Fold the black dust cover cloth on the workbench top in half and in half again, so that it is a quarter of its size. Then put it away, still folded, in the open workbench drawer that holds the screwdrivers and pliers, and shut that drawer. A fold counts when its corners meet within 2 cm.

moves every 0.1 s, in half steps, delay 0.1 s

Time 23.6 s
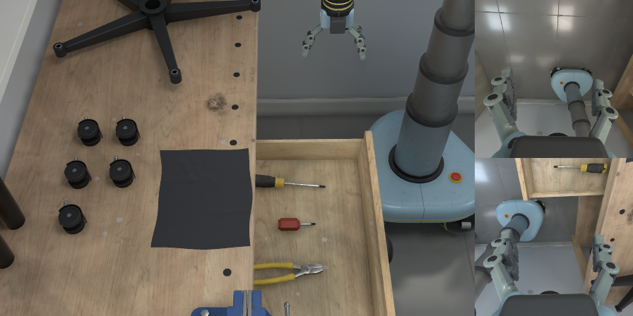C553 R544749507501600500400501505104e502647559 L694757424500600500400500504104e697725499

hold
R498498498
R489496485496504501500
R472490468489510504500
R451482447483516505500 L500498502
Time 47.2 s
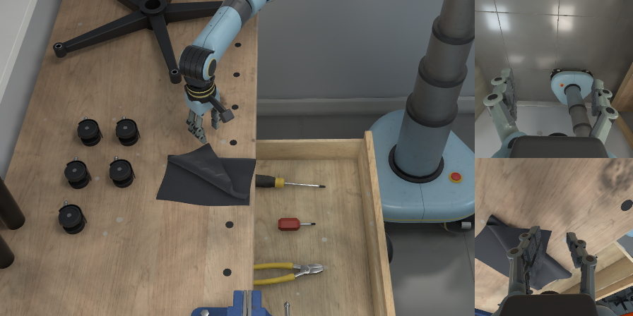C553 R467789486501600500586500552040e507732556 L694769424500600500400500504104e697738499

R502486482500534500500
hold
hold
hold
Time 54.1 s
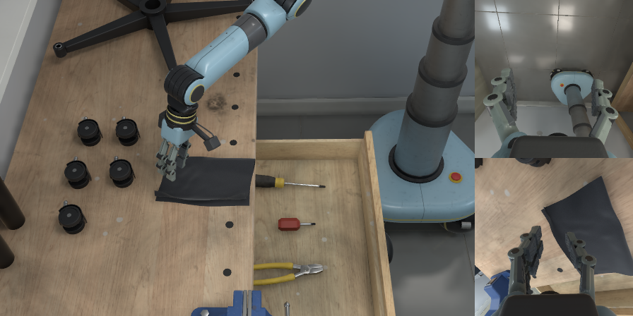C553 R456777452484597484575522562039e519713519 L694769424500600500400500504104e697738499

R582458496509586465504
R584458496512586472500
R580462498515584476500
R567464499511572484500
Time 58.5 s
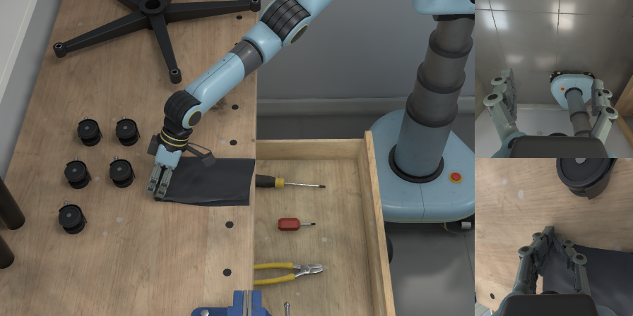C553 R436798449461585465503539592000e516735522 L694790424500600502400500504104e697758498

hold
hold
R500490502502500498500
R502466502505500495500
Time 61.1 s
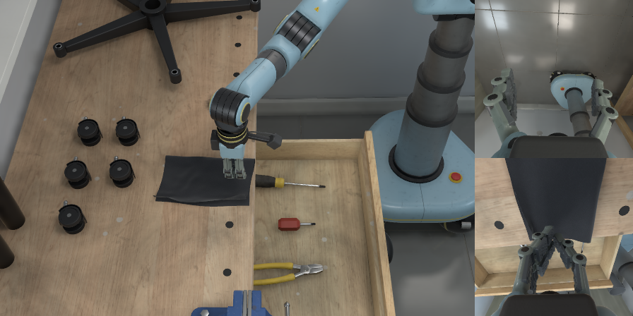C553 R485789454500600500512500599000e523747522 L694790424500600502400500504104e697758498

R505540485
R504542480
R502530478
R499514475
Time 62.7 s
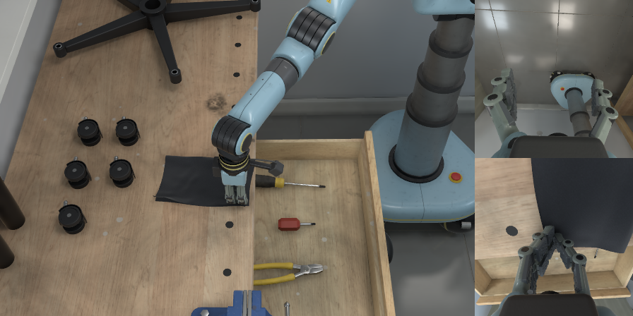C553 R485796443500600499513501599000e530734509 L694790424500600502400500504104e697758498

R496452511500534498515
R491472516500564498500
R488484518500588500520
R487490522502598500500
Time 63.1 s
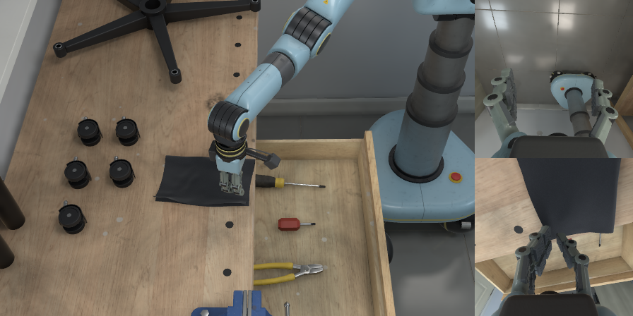C553 R484788445500600500546500589019e527736512 L694790424500600502400500504104e697758498

R487492522500600500511
R487492522500600500500
R486492522500600500511
R488492518500590500500
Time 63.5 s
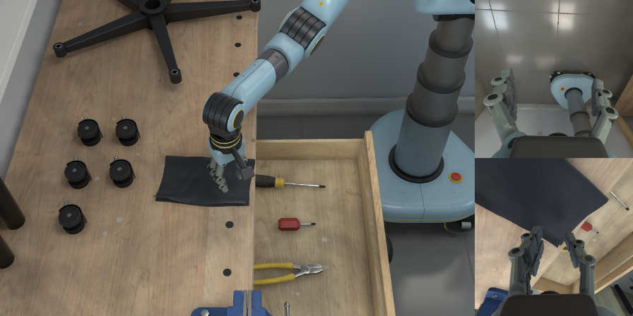C553 R481786450500600500595500533037e524739516 L694790424500600502400500504104e697758498

R491492515500574500500
R494494509500544500500
hold
R502500502500502500500
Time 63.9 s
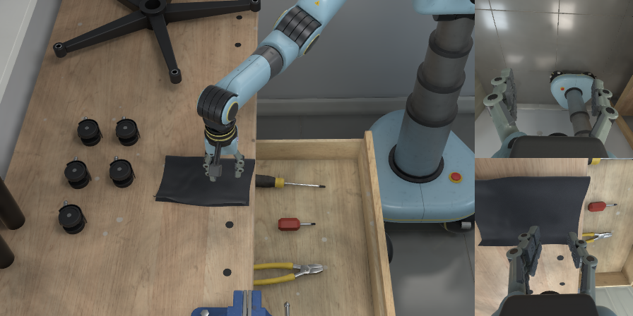C553 R479785452500600500599500488042e523740518 L694790424500600502400500504104e697758498

hold
hold
R472502498498484502487
R444506497498468502500
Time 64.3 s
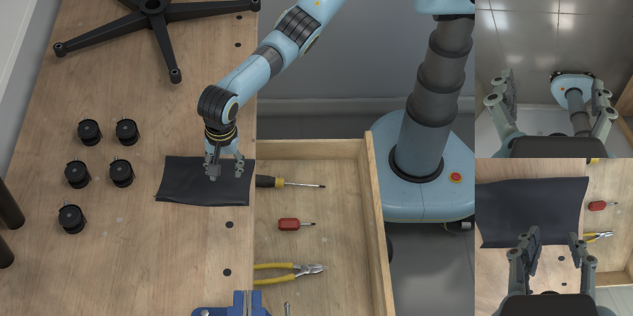C553 R477786452499600499600501492040e522738517 L694790424500600502400500504104e697758498

R431508498495458505478
R418510500488448518500
R400510500482440531488
R390514499480436539500
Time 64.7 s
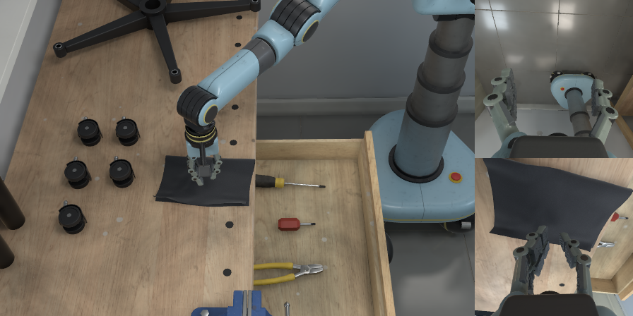C553 R459788452490599490595513529012e520727516 L694790424500600502400500504104e697758498

R393518497481438543488
R408520492483450544500
R427524488486466540500
R455526479486482530500
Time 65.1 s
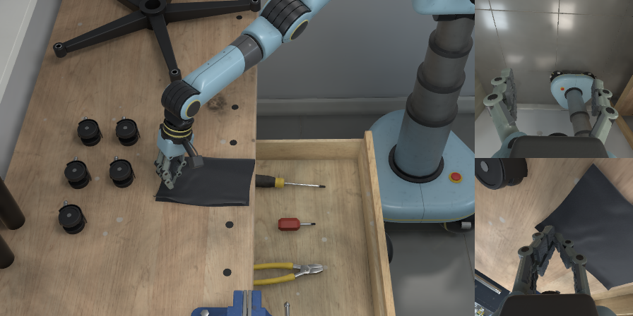C553 R440793451468590472570543557000e516731521 L694790424500600502400500504104e697758498

R476526475486494522500
R488522477487498516500
R495518485490498510500
R498512491493500507500
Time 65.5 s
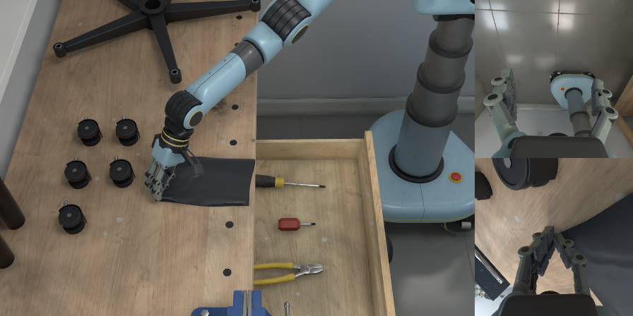C553 R437797447459584464563555555000e517735522 L694790424500600502400500504104e697758498

R499508496
hold
R502504500
R502498502502500498500
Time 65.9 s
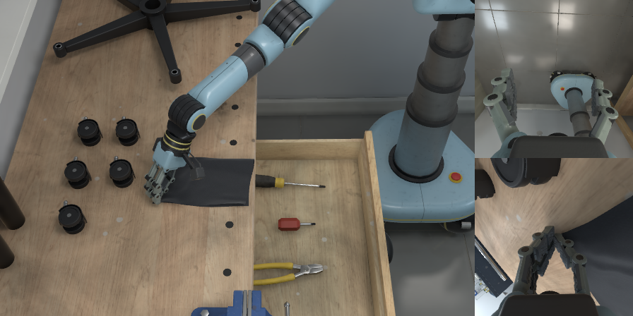C553 R436798446457582461562557554000e517737522 L694790424500600502400500504104e697758498

R503486505505500495500
R509462506508500489500
R521444508510506482512
R553452511513524468500
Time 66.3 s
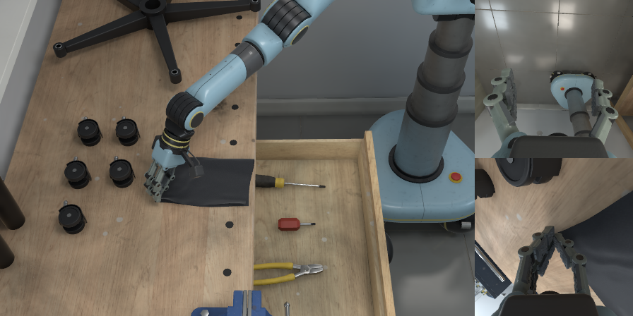C553 R438791447464587467567549555000e517732521 L694790424500600502400500504104e697758498

R583470512515542454524
R601482514518554453500
R609486516519558455515
R611492516524560460500
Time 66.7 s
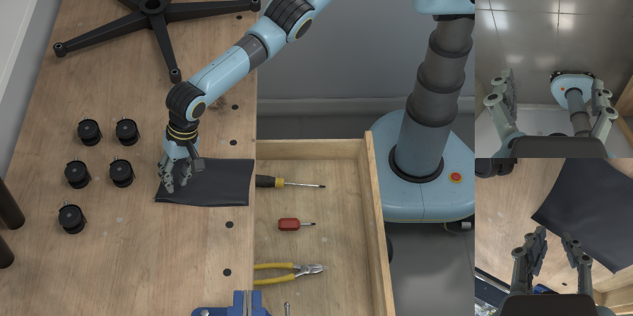C553 R455787449483597484592522534026e520728516 L694790424500600502400500504104e697758498

R603492514525558466512
R586492511516546481500
R565494513505536493500
R552496514503528496500
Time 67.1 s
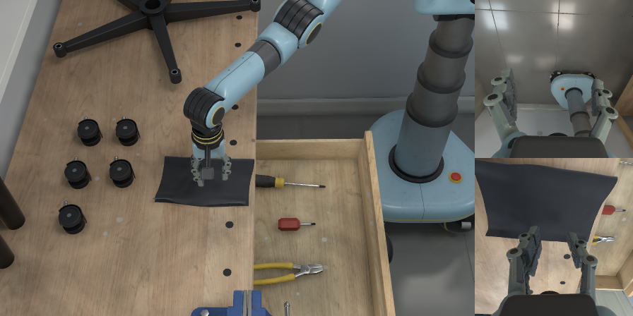C553 R475786451499600499600501498042e523737516 L694790424500600502400500504104e697758498

R533496509501516496500
hold
hold
R502500502
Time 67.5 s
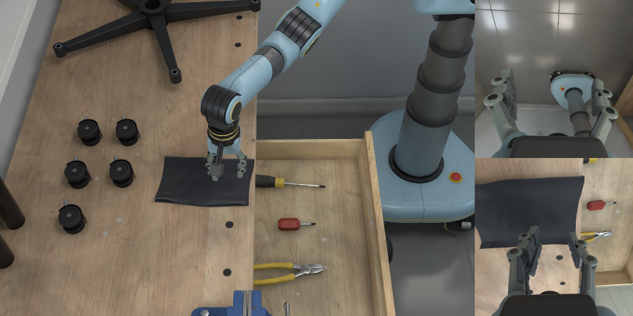C553 R480785452500600500599500488042e523741518 L694790424500600502400500504104e697758498

hold
hold
R515516505502500502497
R529532510501498504500
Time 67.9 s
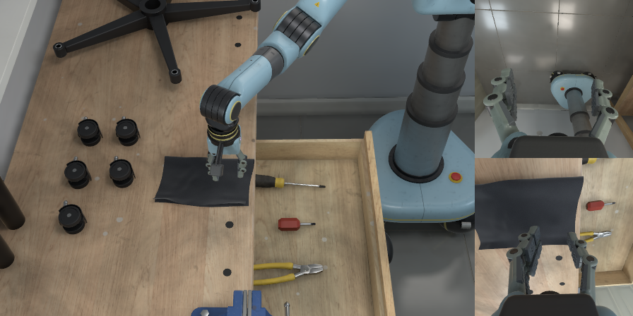C553 R482786453499600500599501488042e523743519 L694790424500600502400500504104e697758498

R535542511
R529544510500498502500
R519540506
R507534504
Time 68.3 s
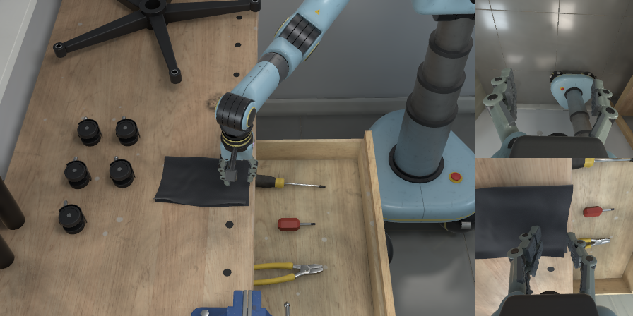C553 R487795454497600500599503489039e524752524 L694790424500600502400500504104e697758498

R502524500500500500500
R502514500
R502506500
hold
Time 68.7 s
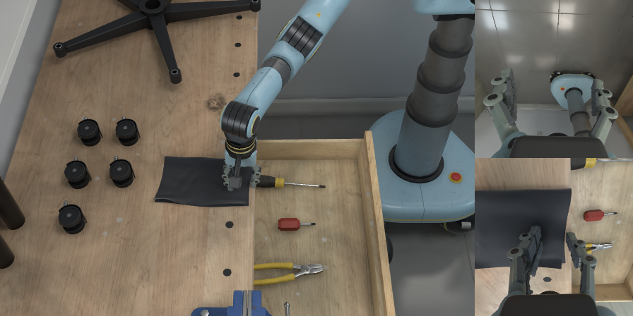C553 R488799454497600500599503489039e525753524 L694790424500600502400500504104e697758498

hold
R502502500500500500493
R504502501500500500487
R506502501
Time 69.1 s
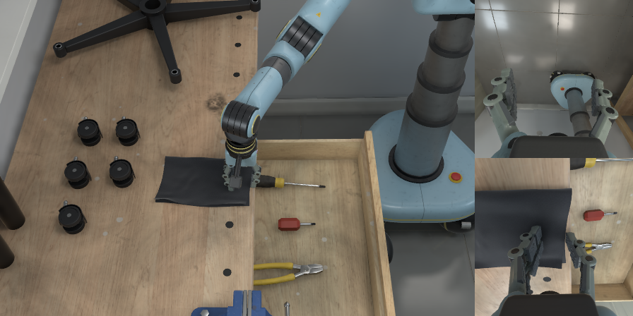C553 R488799454497600500599503489026e525753525 L694790424500600502400500504104e697758498

R506502501500500498490
R506502501
R506502499500500498490
R506504499
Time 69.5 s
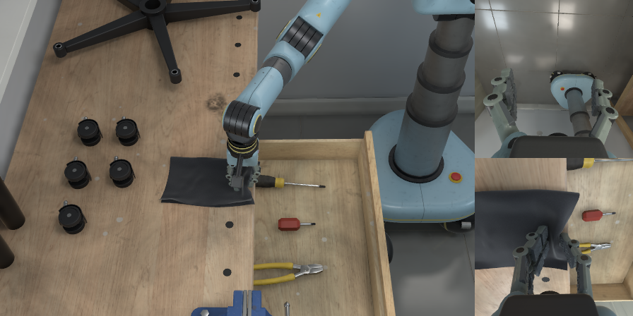C553 R489799454498600500599502489010e525754525 L694790424500600502400500504104e697758498

R506504501500500498494
R506504501
R504502501500500498500
R504502501501500496500
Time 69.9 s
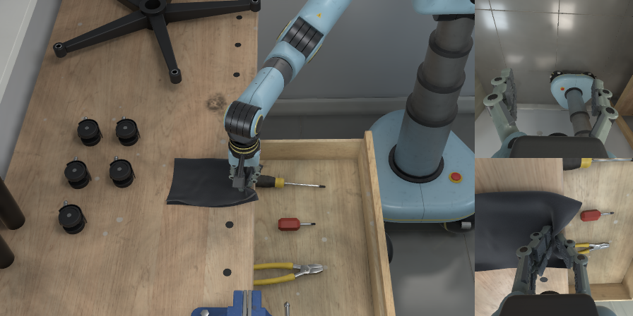C553 R490799454498600500599502489004e525754525 L694790424500600502400500504104e697758498

R504502501
R502496500500500500500
R498488502501500504500
R487472504501500504495
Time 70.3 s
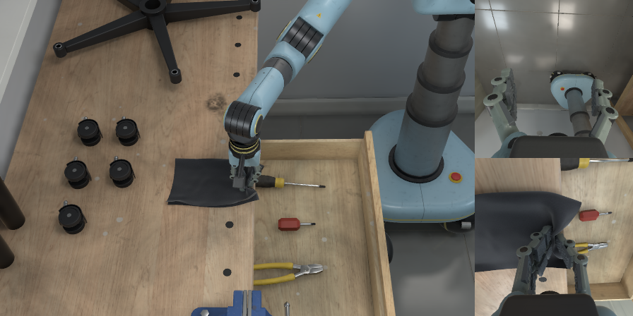C553 R490797454497600501599503489003e525754525 L694790424500600502400500504104e697758498

R481462502
R485474501
hold
hold
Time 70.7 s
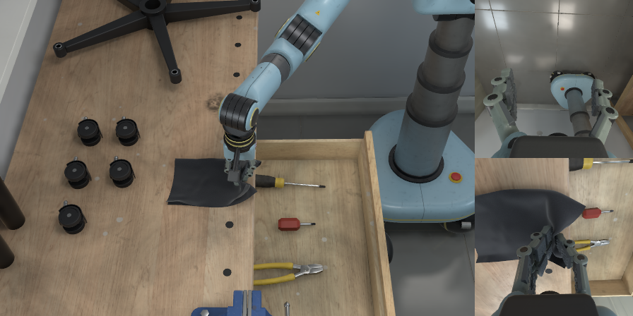C553 R488793454497600501599503489003e524751524 L694790424500600502400500504104e697758498

R500498502
hold
hold
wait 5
R485494501
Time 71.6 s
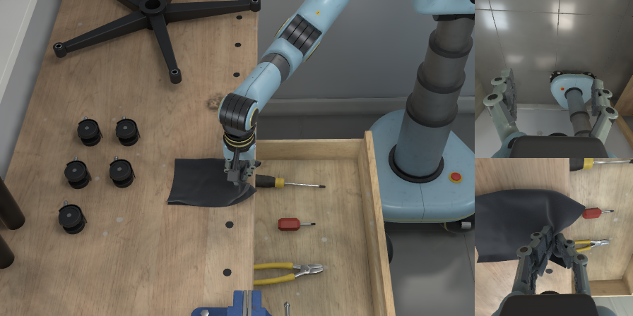C553 R487793455497600501599503489003e524751524 L694790424500600502400500504104e697758498

R467490504498498498500
R452486505499496496500
R444486505498496498500
R440490504
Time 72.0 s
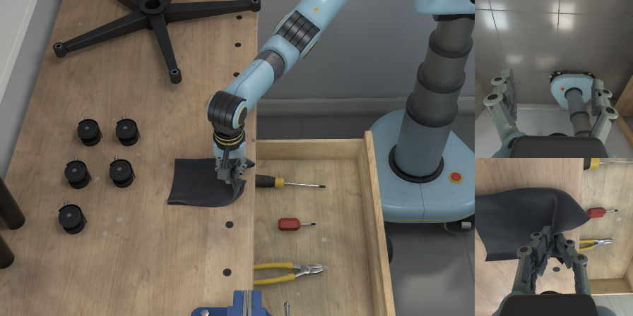C553 R478791455500600500600500491003e522743521 L694790424500600502400500504104e697758498

R438496504498498500500
R442504505497498504500
R448506504495498507500
R461506502492500509500
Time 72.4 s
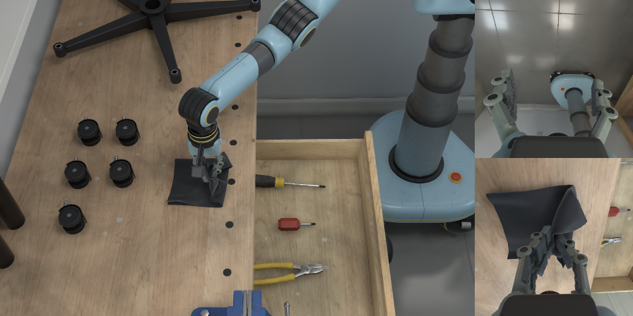C553 R467791457499600499600500492003e520729516 L694790424500600502400500504104e697758498

R473502501495500507500
R485502501
R496498499498500502500
hold
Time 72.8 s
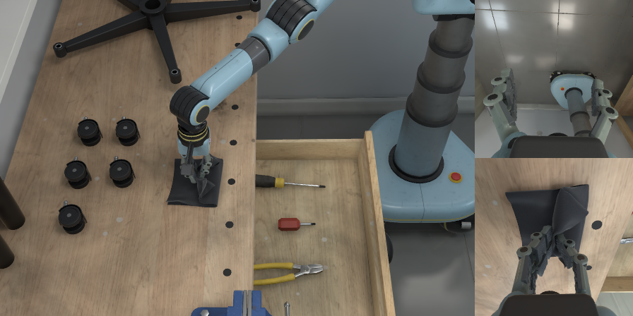C553 R462792457496600495600504492003e519728517 L694790424500600502400500504104e697758498

hold
hold
hold
hold
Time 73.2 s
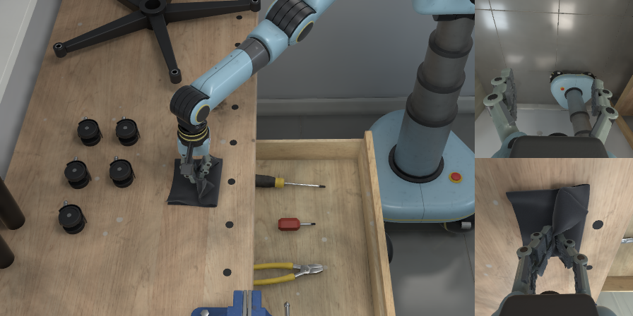C553 R462792457496600495600504492003e519729517 L694790424500600502400500504104e697758498

hold
hold
hold
hold
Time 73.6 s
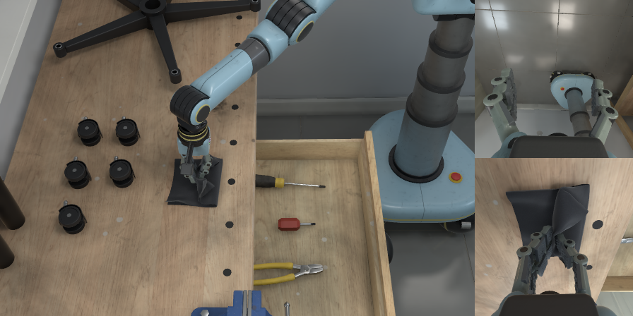C553 R462792457496600495600504492003e519729517 L694790424500600502400500504104e697758498

hold
hold
hold
R481506502498500508500
R463514503495500515510
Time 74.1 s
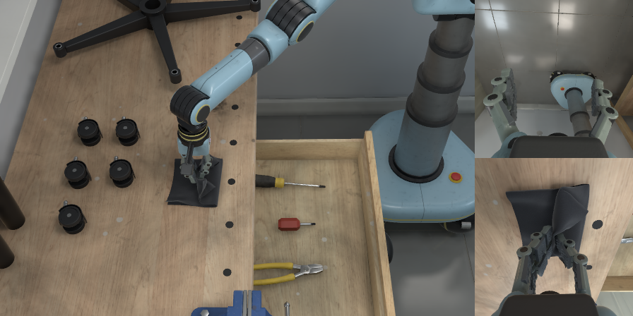C553 R460793457493600495599506492003e519729517 L694790424500600502400500504104e697758498

R455514503494500519505
R459512502495500517516
R473504501496500511500
R488496500497500505528
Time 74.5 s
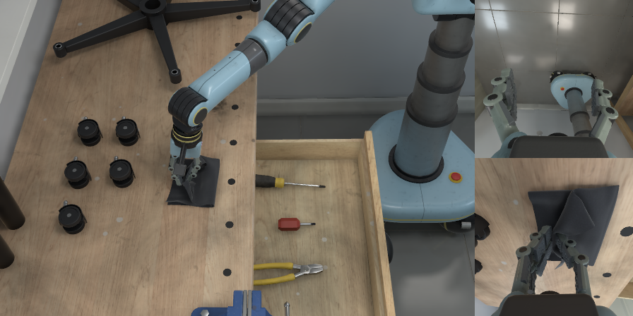C553 R452795457482598491598517492022e518731519 L694790424500600502400500504104e697758498

R496494501
R498492502500502500513
R498480502
R502464498502500498504
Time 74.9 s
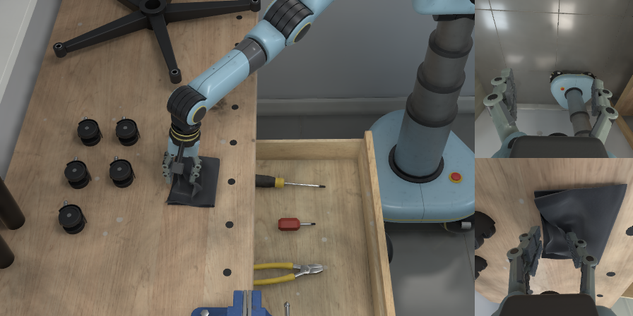C553 R452792457482598491598517491043e518731519 L694790424500600502400500504104e697758498

R521458496504498491500
R545460491505500485500
R560474487507500483500
R562490486508500481500
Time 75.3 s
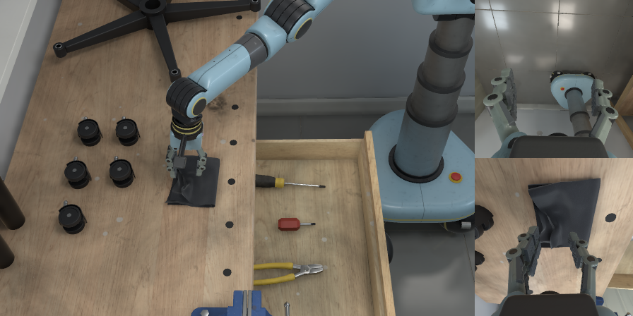C553 R461785455492600495599507492044e519727517 L694790424500600502400500504104e697758498

R540496492
R516496499501500494500
hold
hold
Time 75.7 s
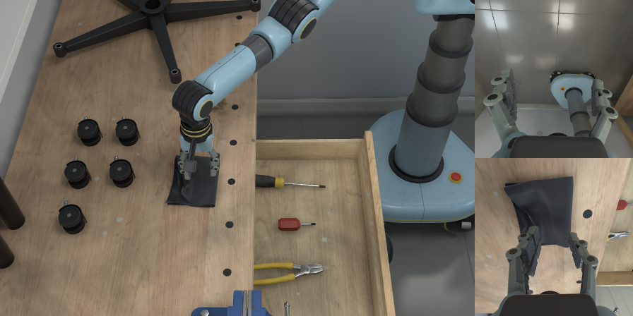C553 R464785454497600496600503492044e520725515 L694790424500600502400500504104e697758498

R499508504500496500481
R498514508500494500463
R496518511500492500500
R496520509500492500465
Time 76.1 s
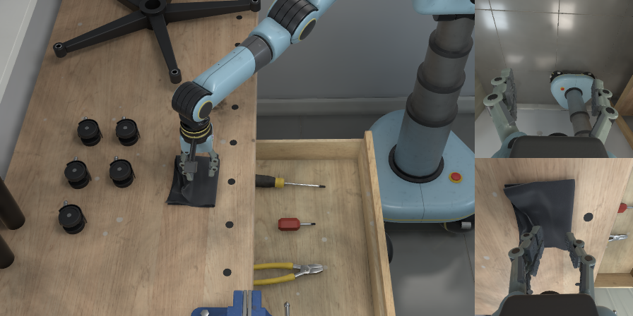C553 R464788456497600496600503497015e520728516 L694790424500600502400500504104e697758498

R492524509500494502500
R484528507497496504500
R476530506495498507500
R473526505492500509500
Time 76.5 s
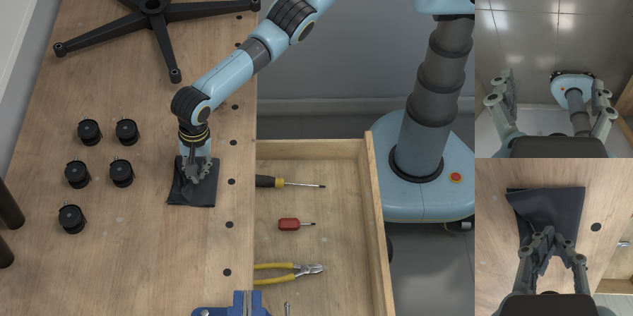C553 R460795457493600494600507499000e519729517 L694790424500600502400500504104e697758498

R471514502492500509500
R467504502492500509500
R469500500492500509500
R471502502492500509500
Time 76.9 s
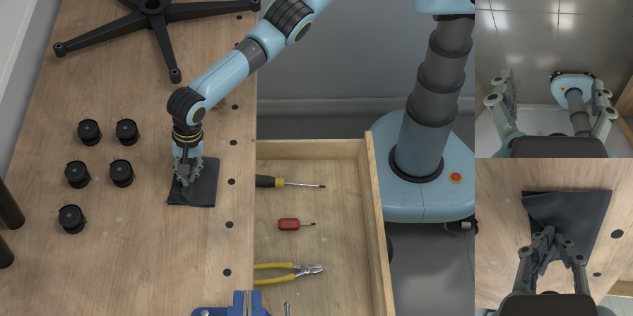C553 R454796457487599488599512498000e518730519 L694790424500600502400500504104e697758498

R479508502495500507500
R487512502495500505500
R496510499
hold
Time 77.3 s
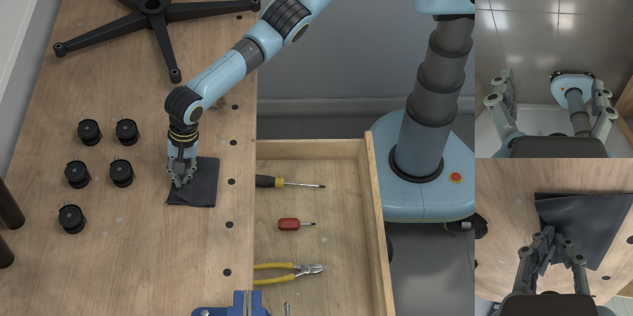C553 R451798458484598485599515498000e517733521 L694790424500600502400500504104e697758498

R502502500
R502498500
R502480500502500498500
R506460499505500495500
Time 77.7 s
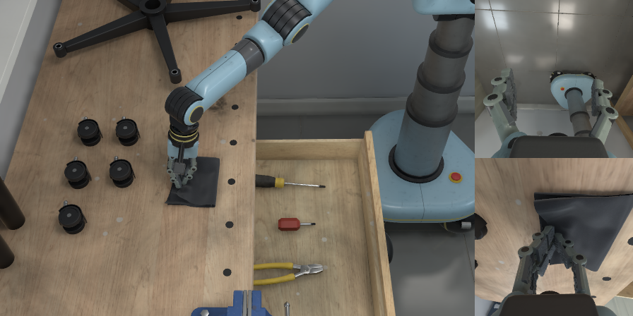C553 R451797458485598486599515498000e517732521 L694790424500600502400500504104e697758498

R519452496505500493500
R532458492508500491500
R539472489508500491500
R542480486508500491500
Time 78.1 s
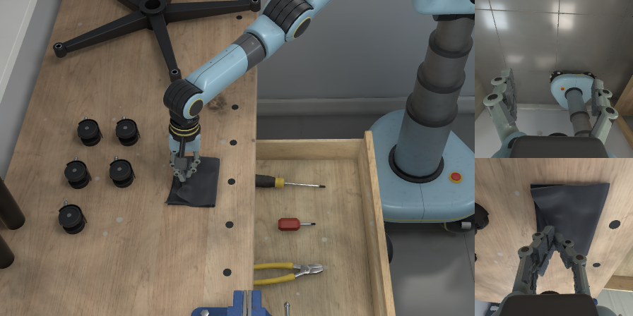C553 R457788455491599491600509499000e518727517 L694790424500600502400500504104e697758498

R528492493
R513496498
hold
hold
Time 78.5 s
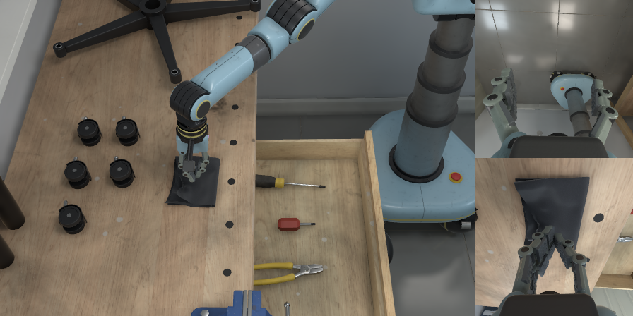C553 R461787454493600493600507499000e519727516 L694790424500600502400500504104e697758498

hold
hold
R488504530503504495500
R476508560508508491500
R471512576508508491500
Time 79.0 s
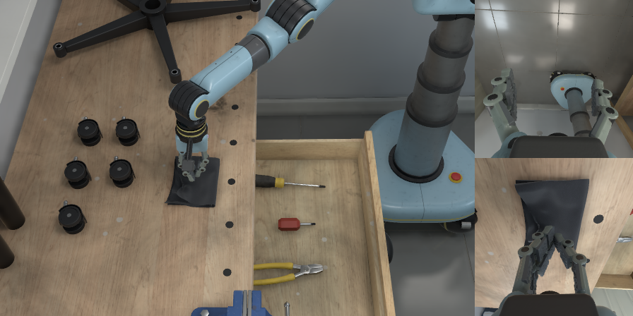C553 R459788459495600495600505497000e517727519 L694790424500600502400500504104e697758498

R473516572508508491500
R482528549505506493500
R493536523
R498536510
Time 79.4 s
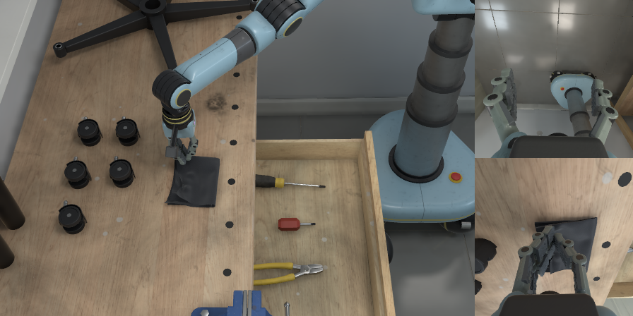C553 R454794471501600500600499492000e514729523 L694790424500600502400500504104e697758498

R498530508500500502500
R499518514
R501508525
R507504538
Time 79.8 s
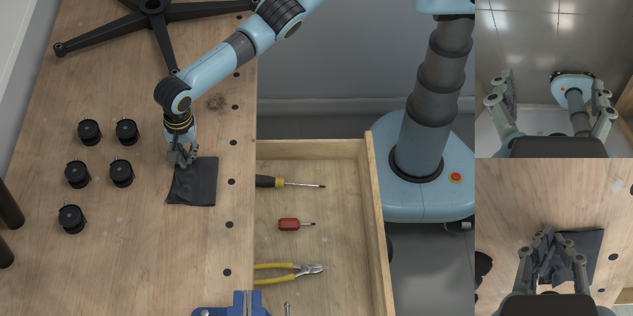C553 R454799474500600499600500492000e513737529 L694790424500600502400500504104e697758498

R512498551
R515498556
R513500556500500498500
R512498553
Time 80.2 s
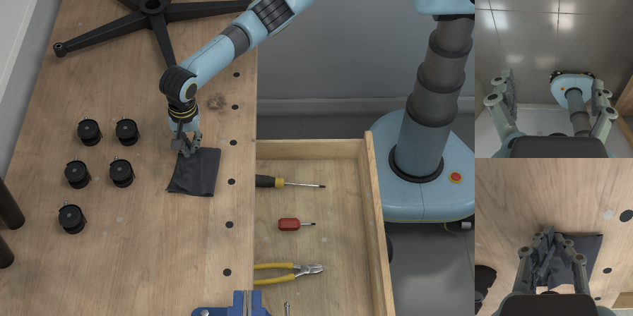C553 R457799485499600499600501492000e506746548 L694790424500600502400500504104e697758498

R511490547
R510470533
R504450511500500498511
R498452479
